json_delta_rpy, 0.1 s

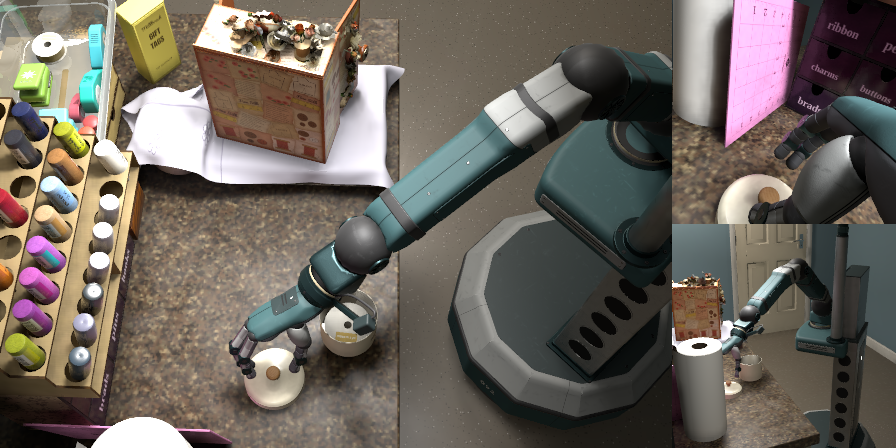R 176 755 70, -26 37 -90, 59 79 16, 47, tips 15 16 124, 21 78 125, 4 78 125. Camera -120 896 1157, 33 -30 -90, -68 -73 -1

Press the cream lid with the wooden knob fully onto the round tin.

{"arm": {"position": {"x": 0.0, "y": 0.1, "z": -7.1}, "grip": 0.24}}
